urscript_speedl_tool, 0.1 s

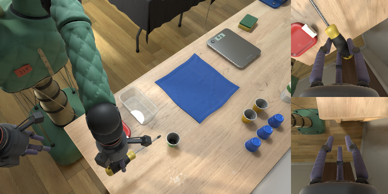R -311 658 239, 26 94 22, 92 -17 -35, 36. L -76 707 208, 6 99 -12, 56 -13 -82, 44. Camera 1690, 1 84 54, 100 -1 0

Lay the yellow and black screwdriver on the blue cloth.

speedl(in_tool([-0.005, -0.001, 0.000, -0.01, 0.01, -0.02]), a=5) # right
rq_move(164) # right
speedl(in_tool([0.204, -0.063, -0.041, 0.00, 0.00, 0.00]), a=5) # left
rq_move(183) # left
